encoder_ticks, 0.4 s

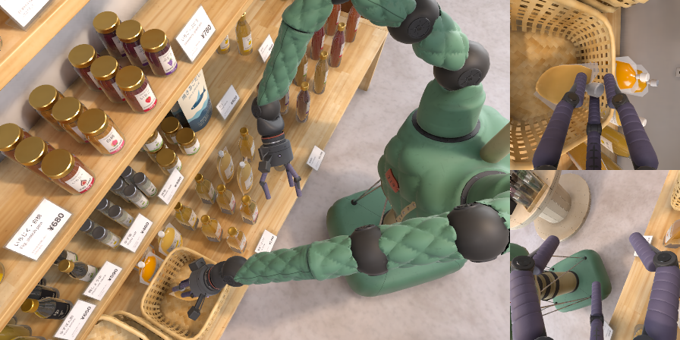R joints 14 44 0 110 45 43 38, 492 -83 793, 0 76 -64, 100 0 0, 91. L joints -1 80 27 21 108 -8 142, 859 65 646, 74 -10 -66, 66 -9 75, 26. Torso joints 130. Camera 612 260 1749, -5 -42 -91, -96 26 -7
2205,2548,2052,3299,2560,2538,2478,91,2041,2962,2359,2287,3282,1954,3661,26,130

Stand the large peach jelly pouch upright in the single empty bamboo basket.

2204,2546,2053,3301,2561,2537,2478,91,2042,2948,2382,2280,3277,1953,3666,0,130
